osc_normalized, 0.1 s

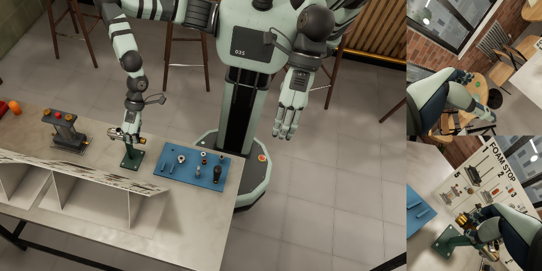R 463 -314 155, 0 -1 -100, 100 0 0, 10, tips 12 28 104, 21 50 105, 4 51 105, -9 36 47. L 551 113 552, 0 0 -100, -100 0 0, 81, tips 13 10 103, 18 -89 104, 3 -89 105, -11 -90 102. Base. Camera 1042 43 1126, -56 -12 -82, -27 96 4

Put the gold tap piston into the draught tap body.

[0.000, -0.015, -0.002, 0.000, 0.000, 0.000, 1.00, 0.000, 0.000, 0.000, 0.000, 0.000, 0.000, 0.000, 0.000, 0.000, 0.000, 0.000, 0.000, 0.000, 0.000, 0.000, 0.000, 0.000, 0.000, -1.00, 0.000, 0.000, 0.000, 0.000, 0.000, 0.000, 0.000, 0.000, 0.000, 0.000, 0.000, 0.000, 0.000, 0.000, 0.000]
